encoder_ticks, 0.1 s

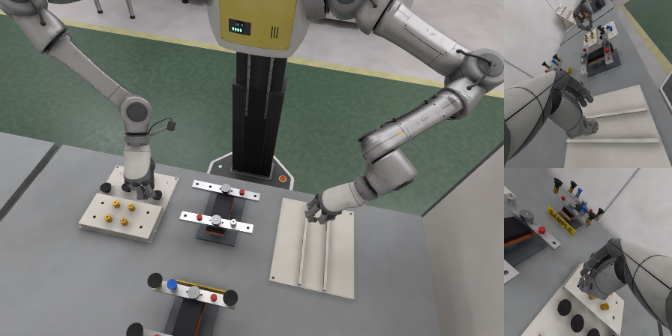R joints 81 62 -124 122 8 -47 114, 567 -205 121, 0 0 -100, 98 19 0, 9, tips 16 38 134, 26 63 135, 7 63 134, -11 47 60. L joints 36 74 -54 117 87 -43 -27, 540 295 134, 0 0 -100, -37 93 0, 40, tips 14 -23 134, 26 -79 135, 7 -79 135, -11 -43 71. Torso joints 884. Base. Camera 968 138 860, -59 -8 -80, -20 98 5
2965,2748,640,3430,2143,1508,3346,9,16,38,134,26,63,135,7,63,134,-11,47,60,2455,2887,1436,3377,3043,1555,1745,40,14,-23,134,26,-79,135,7,-79,135,-11,-43,71,884,0,0,2048

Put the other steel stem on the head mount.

2977,2697,651,3482,2166,1427,3369,0,17,52,129,24,54,132,6,57,132,-11,46,60,2455,2887,1436,3377,3043,1555,1745,40,14,-23,134,26,-79,135,7,-79,135,-11,-43,71,883,0,0,2048
